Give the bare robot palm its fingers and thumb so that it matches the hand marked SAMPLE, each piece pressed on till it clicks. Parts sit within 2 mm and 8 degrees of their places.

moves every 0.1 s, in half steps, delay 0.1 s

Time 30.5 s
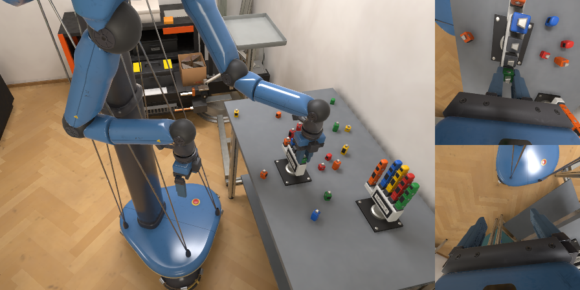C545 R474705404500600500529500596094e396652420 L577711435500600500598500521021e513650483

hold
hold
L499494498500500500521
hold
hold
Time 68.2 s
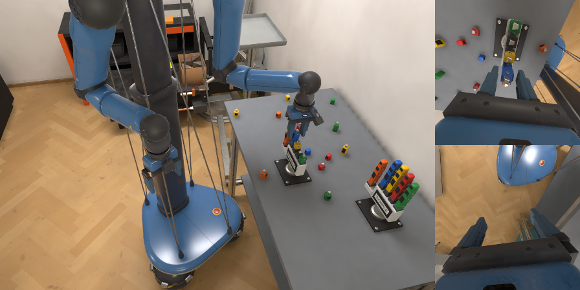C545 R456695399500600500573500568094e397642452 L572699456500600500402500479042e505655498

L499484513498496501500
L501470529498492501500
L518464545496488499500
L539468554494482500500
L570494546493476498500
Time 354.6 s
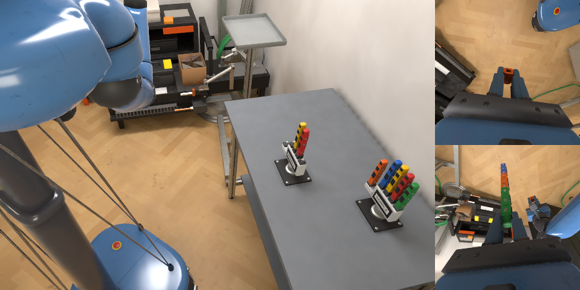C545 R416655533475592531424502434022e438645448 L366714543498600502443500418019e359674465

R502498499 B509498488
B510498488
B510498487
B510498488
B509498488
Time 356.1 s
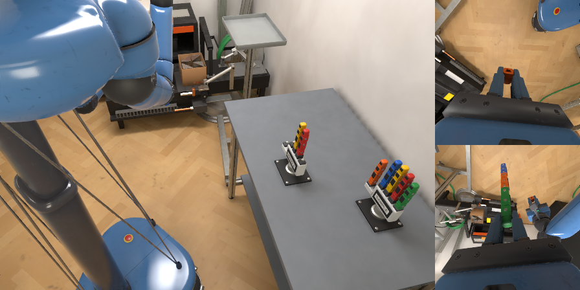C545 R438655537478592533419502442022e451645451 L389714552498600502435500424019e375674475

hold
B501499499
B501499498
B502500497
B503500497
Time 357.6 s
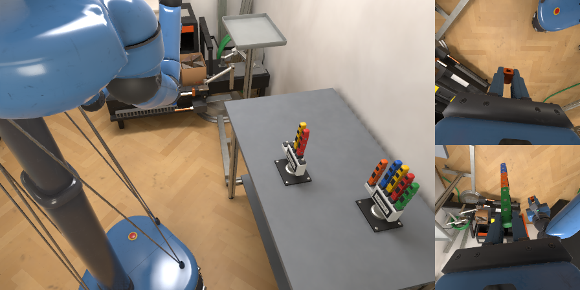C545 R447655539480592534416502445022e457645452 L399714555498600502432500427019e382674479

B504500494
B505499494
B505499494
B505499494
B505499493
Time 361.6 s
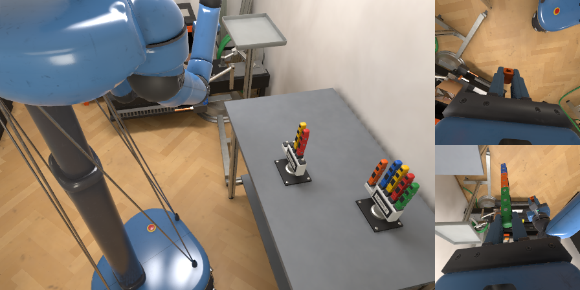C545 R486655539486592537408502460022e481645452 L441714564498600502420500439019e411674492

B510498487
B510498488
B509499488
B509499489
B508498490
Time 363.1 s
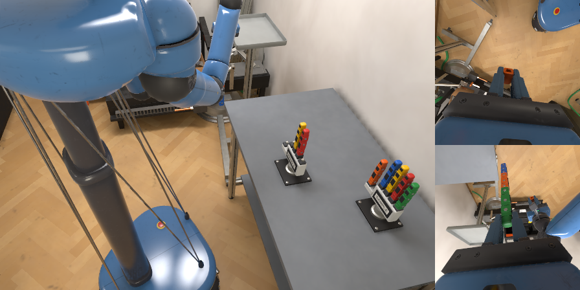C545 R503655537489592538405502468022e491645451 L461714565499600502416500446019e425674496

hold
B502500498
B502500497
B503500496
B503499496
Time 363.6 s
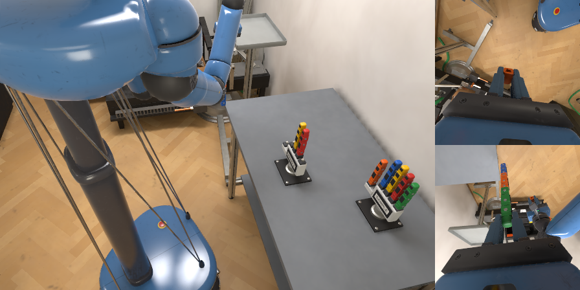C545 R505655537489592538405502469022e493645451 L463714566499600502415500447019e427674496

B503499496
B504499496
B504500495
B504499495
B504499495
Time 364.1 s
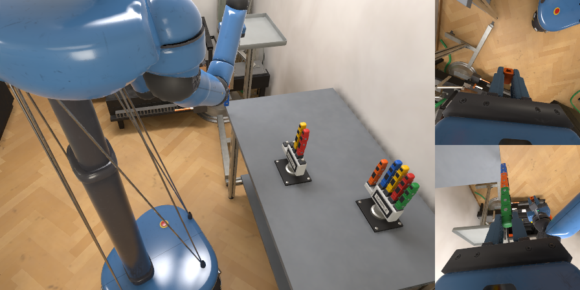C545 R510655537490592539405502470022e495645450 L468714566499600502415500448019e430674497

B504499495
B504500494
B505499494
B505499494
B505499494
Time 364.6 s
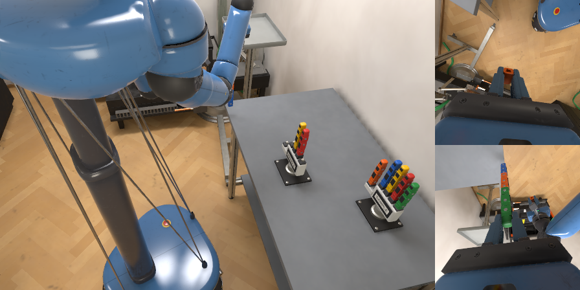C545 R514655536491592539404502472022e498645450 L473714566499600502413500450019e434674498

B505499493
B506499493
B505499493
B505499494
B505499494
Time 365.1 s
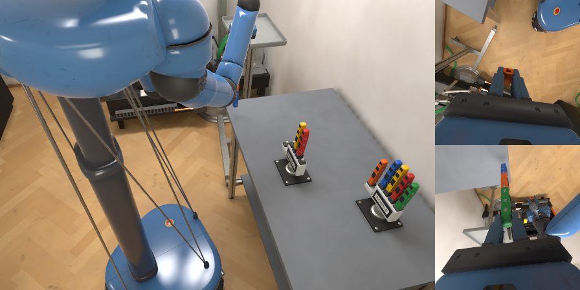C545 R520655535492592539403502475022e502645449 L480714566499600502412500452019e439674499

B506499493
B505499493
B505499494
B505499494
B505499494
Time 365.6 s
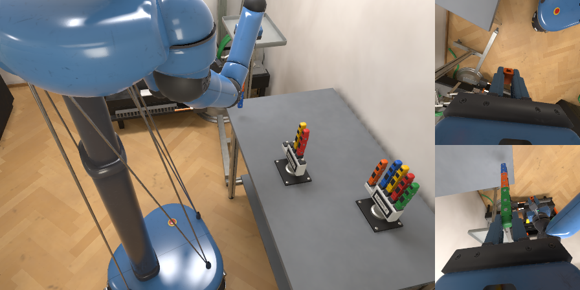C545 R526655533493592539403502477022e505645448 L487714565499600502411500454019e444674499

B505500494
B505500494
B504499494
B504499495
B504499495
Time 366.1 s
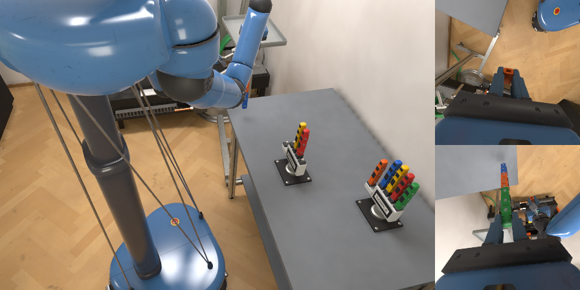C545 R531655532493592539402502479022e508645447 L492714565499600502410500456019e448674500

B504499495
B503499496
B503500496
B503500496
B503500497
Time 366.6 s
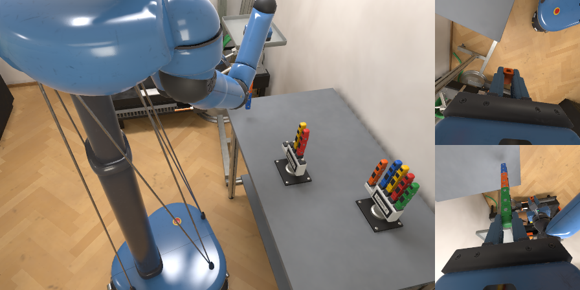C545 R534655531494592540402502481022e511645447 L496714565499600502409500458019e451674501

B502499498
B502499498
B501500498
B501500498
hold
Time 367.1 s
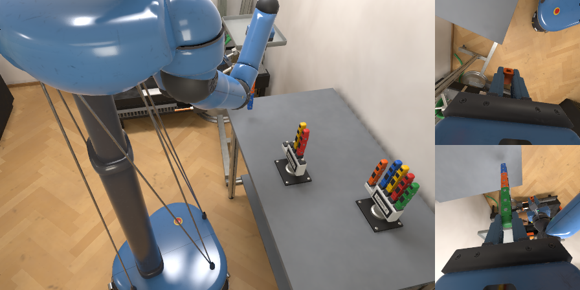C545 R536655530494592540402502482022e512645446 L498714564499600503409500459019e453674501

hold
hold
B501500498
B503500497
B504499496
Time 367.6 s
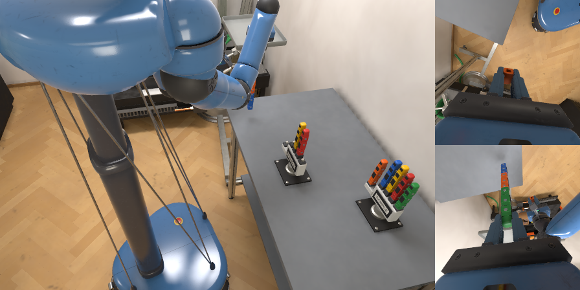C545 R537655530495592540402502482022e512645446 L499714564499600503409500459019e454674501

B505499494
B506499492
B507499491
B508498490
B509498489
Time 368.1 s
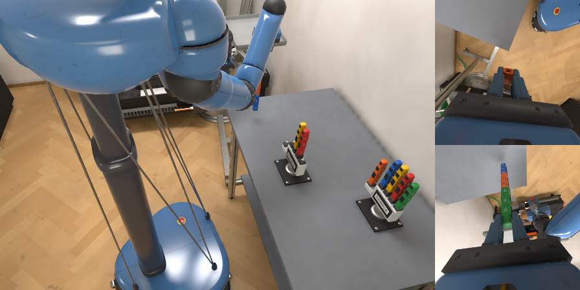C545 R544655528496592540401502485022e517645445 L507714563499600502407500462019e459674501

B510498488
B510499487
B510499487
B510498488
B509498488
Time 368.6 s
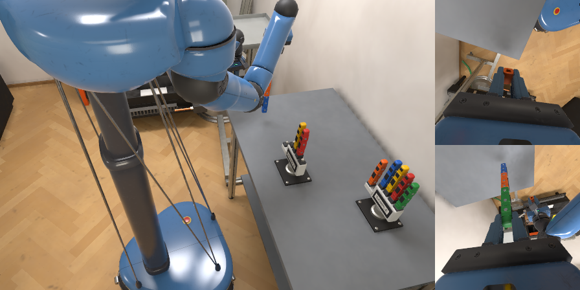C545 R555655525498592540400502490022e523645443 L520714561499600503406500466019e469674502

B509498488
L499498498 B509498489
B508498491
B506499492
B505499493
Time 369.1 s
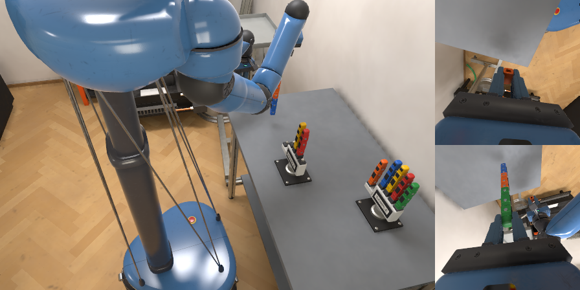C545 R563655521499592540400502494022e528645440 L530714559499600503405500470019e476674501

B504500494
B503500496
hold
hold
B501500499
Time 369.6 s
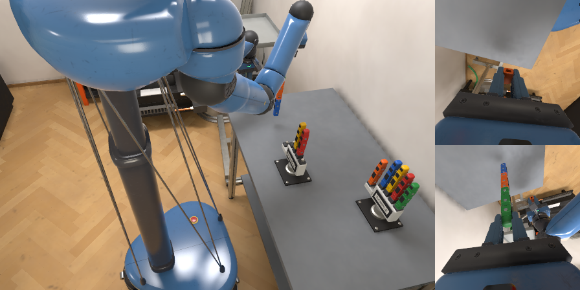C545 R565655520500592540400502495022e529645440 L532714558499600503404500471019e478674502

B502500498
B502499498
B502499497
B503499496
B504500496
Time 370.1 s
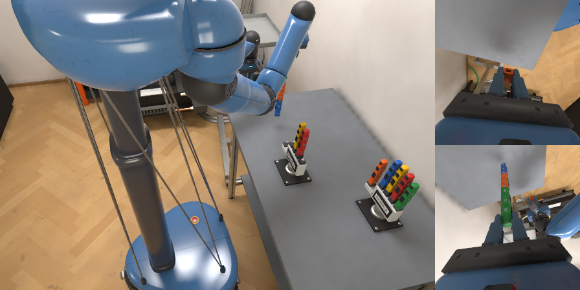C545 R567655519500592540400502497022e531645439 L535714558499600503404500472019e480674501

B504500495
B504499494
B505499494
B505499494
B505499494
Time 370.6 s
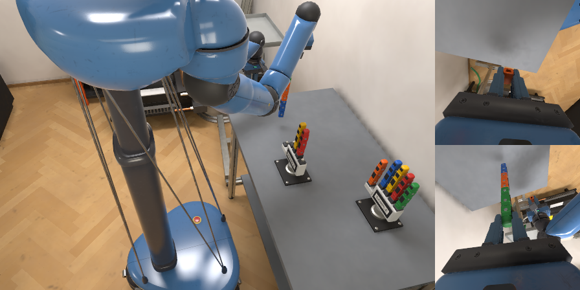C545 R572655517501592540400502499022e534645438 L540714556499600503403500475019e485674501

B505499494
B505499494
B505499494
B505499494
B504500494
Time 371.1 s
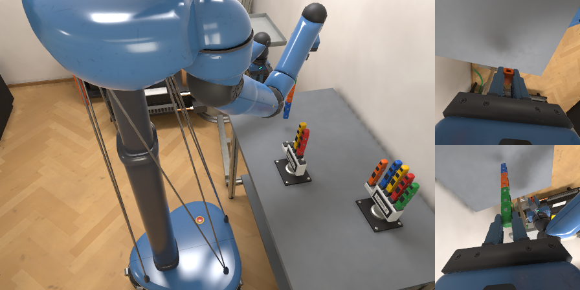C545 R577655514502592540400502501022e537645436 L546714555499600503403500477019e489674501

B504500495
B504499495
B503499496
B502500497
B502500497
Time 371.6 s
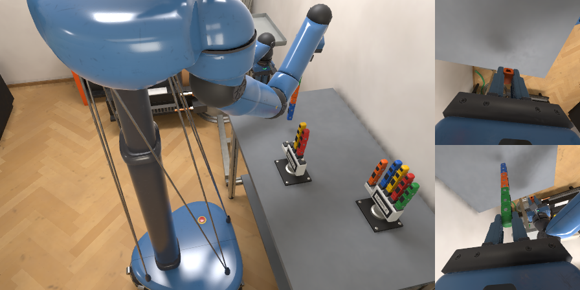C545 R580655512503592540400502503022e539645435 L550714553499600503402500478019e492674501

hold
hold
hold
hold
hold
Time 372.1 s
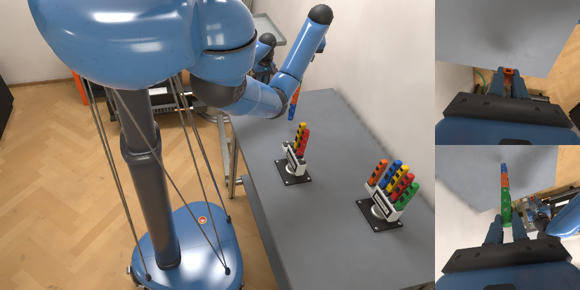C545 R581655512503592540400502503022e539645435 L551714553499600503402500479019e493674500

hold
L501506487
L501514471
L499524451
L499536434
L498550430
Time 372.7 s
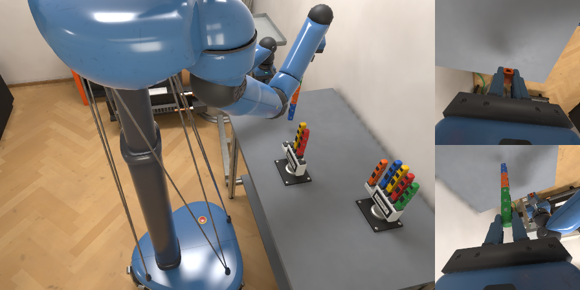C545 R581655512503592540400502503022e539645435 L551718545499600503402500479019e488676495

L498558436
L498558453
L501554471
L501540487
L498526494
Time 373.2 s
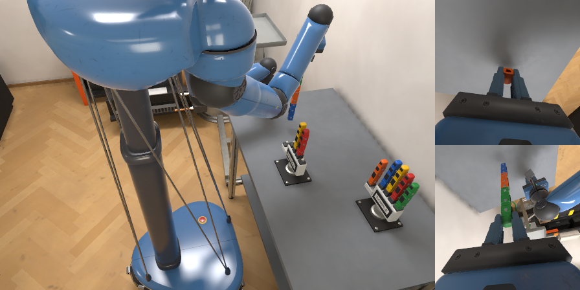C545 R581655512503592540400502503022e539645435 L551733532499600503402500479019e483677489

L499518498
L499518498
L500516500
L500510500500502500523
L500504500
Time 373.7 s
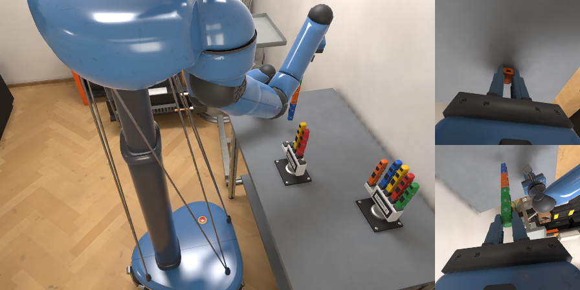C545 R581655512503592540400502503022e539645435 L551739532499600503402500479019e483677489

hold
hold
hold
hold
hold
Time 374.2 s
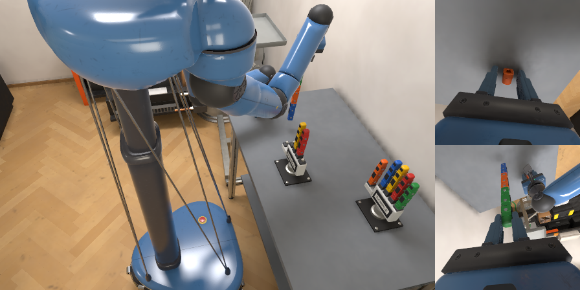C545 R581655512503592540400502503022e539645435 L551739532499600503402500480042e483677489

hold
L500486500
L500470500493498498500
R497500503500496500500 L506452500476494494500
R493500506500488500500 L514440505461490492500
R489502513502478501500 L518444506449488488500
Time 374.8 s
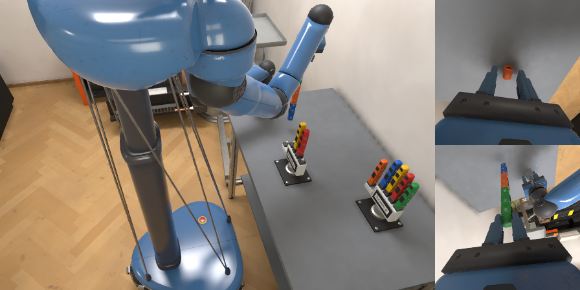C545 R580655512502592540400502500022e539645435 L552731532503599490403500476042e486676493

R487504520502468501500 L518454506444486484500
R485506522502464501500 L520462507442486482500
R483506523504462501500 L520466507443486480500
R483504521504462501500 L521470503442484478500
R482504519504464501500 L520472499444484477500
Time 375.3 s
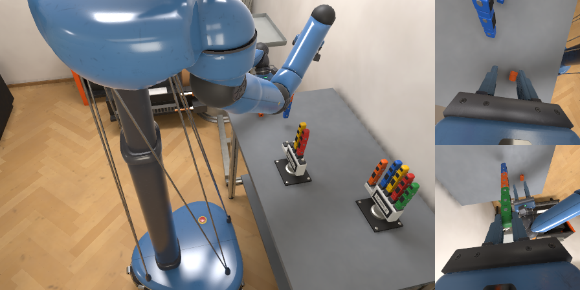C545 R576657518488591541405501469022e541640438 L558720534523579443407500464042e493673507

R484502517502466501500 L520472497446482475500
R486502516502470499500 L519474495447480472500
R487502514502474499500 L519478493449480472500
R490502511502480499500 L519480493453480471500
R495500505502488501500 L514484492460482473500
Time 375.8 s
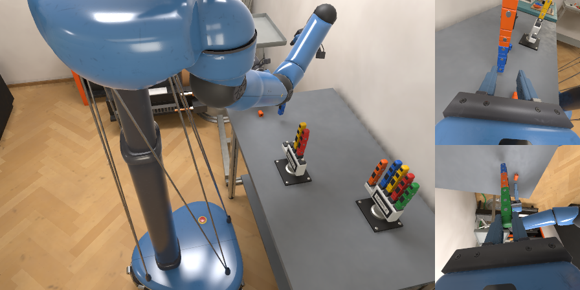C545 R572658523476590537418502443022e543635441 L563713532550533420415500447042e493670515

R497498503502492499500 L513488493467484478500
R498500501500496500500 L509492494479490485500
L503494497487494491500
hold
hold
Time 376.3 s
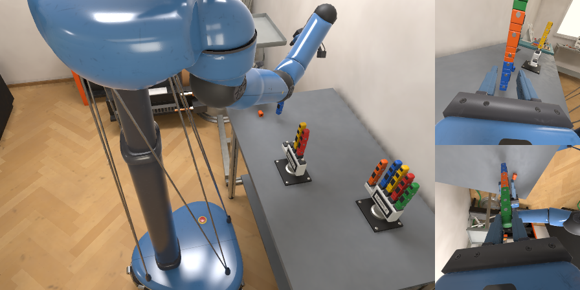C545 R572659524474589536421502438022e543634442 L566711531561505421421499439042e494669517

L511498487499500496500
L523498475497500495500
L525500471
L521500472
L517500477
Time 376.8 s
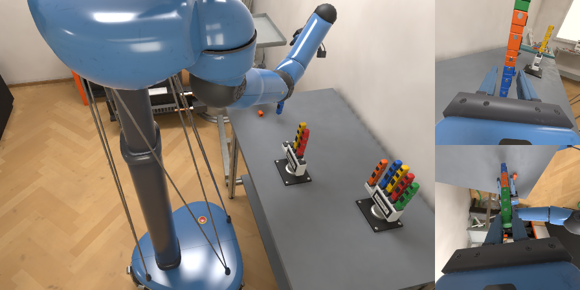C545 R572659524474589536421502439022e543634442 L570711526561503421421500439042e495670514

L514498482499500498492
L509498487
L506500492
L503500495
hold
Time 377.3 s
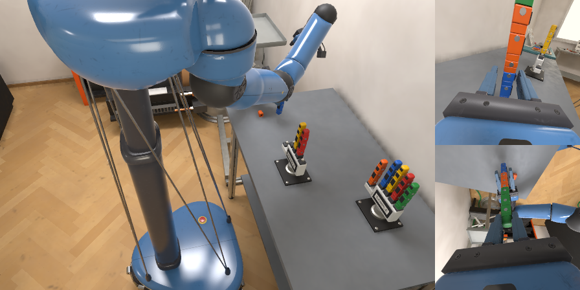C545 R572659524474589536421502439022e543634442 L573711522561502421421501439034e495670513

hold
L500498500500500500466
hold
R499498498
hold
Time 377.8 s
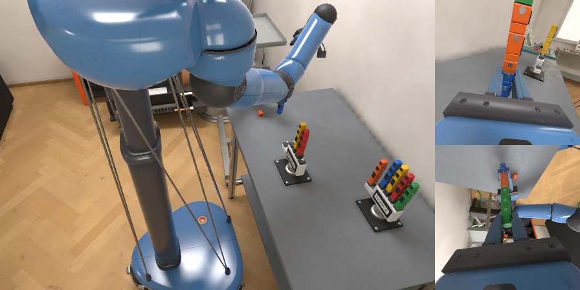C545 R572659524474589537421502439022e543634442 L573711522561502421421501439023e495670513

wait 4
R498500499500500500520
hold
hold
R500498500
hold
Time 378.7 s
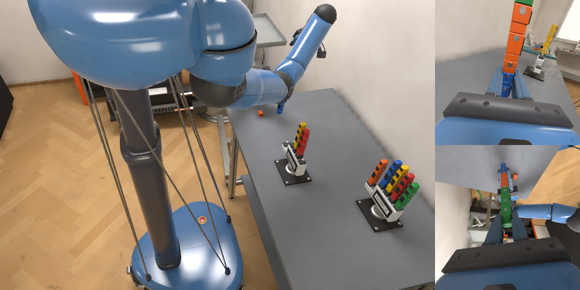C545 R572659524474589537421502439034e543635442 L573711522561502421421501439023e495670513

hold
hold
hold
R503490495
R506480490500502500500
R510466485500506500500
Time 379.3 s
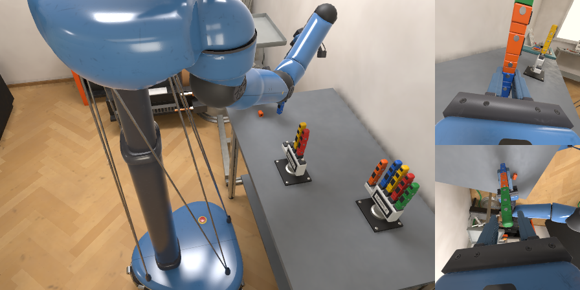C545 R572657523474589537421502439042e544634442 L573711522561502421421501439023e495670513

R516456481500514500500
R526452481501528502500
R532456479501544502500
R532468481501554502500
R530480488502560499500
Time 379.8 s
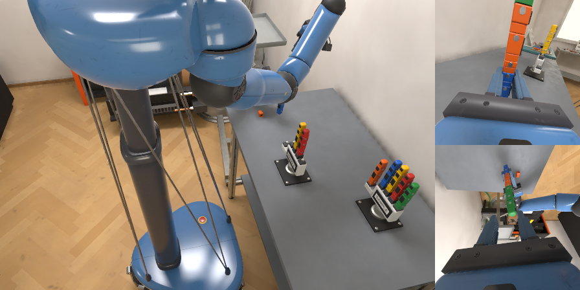C545 R579646518484589543407502463042e545635439 L573711522561502421421501439023e495670513

R529490492502562499500
R527498493500564500500
R525506491498564501500
R523510492496562501500
R520518489493562504500
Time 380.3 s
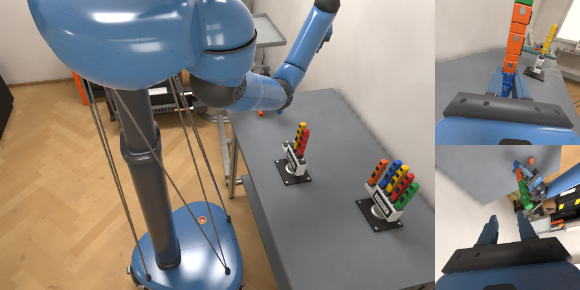C545 R587645516511589544403501522042e541640438 L573711522561502421421501439023e495670513

R515524486489562505500
R512528484486562508500
R510530483485560512500
R506534484485558514500
R504538482486556518500
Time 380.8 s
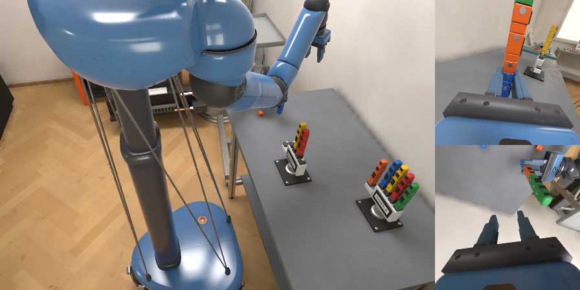C545 R591653512524595521431501573042e539637442 L573711522561502421421501439023e495670513

R499542482485556522500
R497544482486556526500
R496544485491554527500
R492544486494552531500
R490546484496550532500
